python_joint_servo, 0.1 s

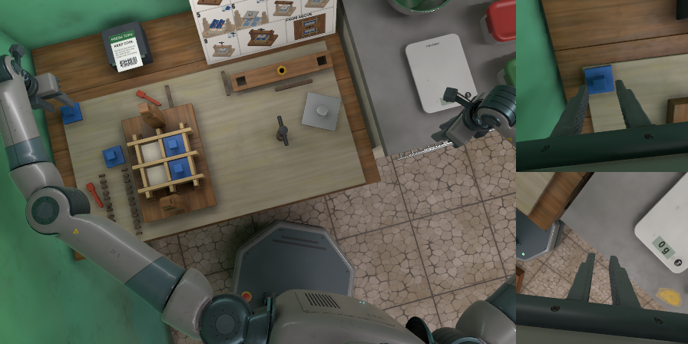R joints 86 44 -77 105 -90 101 3, 594 -240 165, 0 0 -100, 84 -53 0, 24. L joints 81 72 -79 42 87 -90 -4, 514 830 91, 0 -1 -100, 43 -90 1, 46. Torso joints 721. Base. Camera 307 217 1199, 10 1 -100, 16 -99 0
right.servo_j([1.502, 0.771, -1.336, 1.835, -1.568, 1.759, 0.052])
right.gripper.move(0.024)
left.servo_j([1.415, 1.251, -1.376, 0.739, 1.512, -1.571, -0.077])
left.gripper.move(0.046)
torso.move(0.721)
base.move(0.000, 0.000, 0.000)

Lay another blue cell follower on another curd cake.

left.servo_j([1.411, 1.251, -1.376, 0.730, 1.508, -1.563, -0.085])
base.move(0.000, 0.000, -0.001)
